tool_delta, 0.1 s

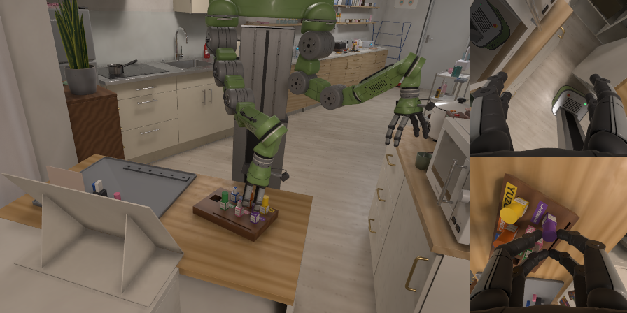R 69 573 850, -18 98 2, -7 1 -100, 20, tips 18 -16 146, 18 20 146, -18 7 145, -18 -7 145. L 638 419 1071, 14 98 -15, -91 6 -41, 126, tips 18 74 147, 18 -74 147, -18 -74 147, -18 74 147. Base. Camera 672, 2 43 90, 100 -4 0

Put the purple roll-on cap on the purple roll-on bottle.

R499502501498500485503t500498500i500502500m500502500r500498500 L500500500500500500500 B500500500
